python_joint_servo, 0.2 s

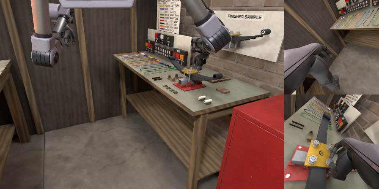R joints -9 41 91 40 -45 1, 439 -511 977, 0 1 -100, 100 0 0, 4, tips 12 31 108, 22 57 111, 5 45 63, -12 43 56, -28 41 51. L joints 1 10 129 8 -92 6, 441 299 1143, 0 0 -100, -100 1 0, 38, tips 15 -10 115, 24 -82 117, 5 -43 74, -11 -40 66, -27 -38 59. Torso joints 758. Base. Camera -770 -140 1353, 91 -1 -41, -1 -100 -1
right.servo_j([-0.149, 0.708, 1.583, 0.704, -0.785, 0.015])
right.gripper.move(0.004)
right.move_thumb(0.012, 0.031, 0.108)
right.move_index(0.022, 0.057, 0.111)
right.move_middle(0.005, 0.045, 0.063)
right.move_ring(-0.012, 0.043, 0.056)
right.move_little(-0.028, 0.041, 0.051)
left.servo_j([0.013, 0.175, 2.256, 0.144, -1.614, 0.105])
left.gripper.move(0.038)
left.move_thumb(0.015, -0.010, 0.115)
left.move_index(0.024, -0.082, 0.117)
left.move_middle(0.005, -0.043, 0.074)
left.move_ring(-0.011, -0.040, 0.066)
left.move_little(-0.027, -0.038, 0.059)
torso.move(0.758)
base.move(0.000, 0.000, 0.000)

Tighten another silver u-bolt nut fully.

right.servo_j([-0.150, 0.707, 1.582, 0.699, -0.783, 0.022])
right.gripper.move(0.000)
right.move_thumb(0.015, 0.038, 0.105)
right.move_index(0.021, 0.050, 0.107)
right.move_little(-0.027, 0.040, 0.051)
left.move_thumb(0.016, -0.010, 0.115)
